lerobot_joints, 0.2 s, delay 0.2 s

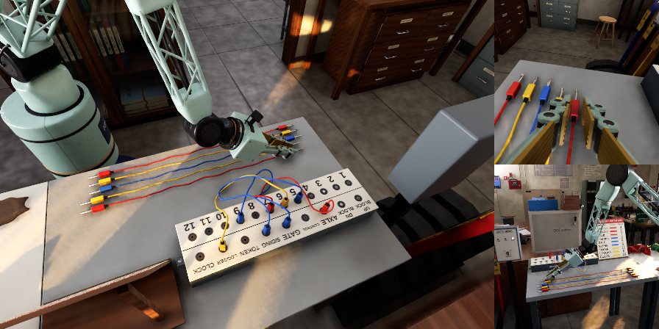R joints 50 44 118 119 45 -161, 741 -511 33, 82 -1 -57, 0 -100 0, 19. Torso joints 15. Base. Camera 361 -997 700, 27 56 -79, 93 -38 5
{"j1.pos": 49.6, "j2.pos": 43.9, "j3.pos": 118.4, "j4.pos": 118.5, "j5.pos": 45.1, "j6.pos": -161.3, "grip.pos": 11, "t1.pos": 15.3, "forward.pos": 0.0, "left.pos": 0.0, "turn_left.pos": 0.0}

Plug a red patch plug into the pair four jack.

{"j1.pos": 49.6, "j2.pos": 44.3, "j3.pos": 118.4, "j4.pos": 118.8, "j5.pos": 45.2, "j6.pos": -161.5, "grip.pos": 11, "t1.pos": 15.4, "forward.pos": -0.1, "left.pos": 0.0, "turn_left.pos": 0.0}
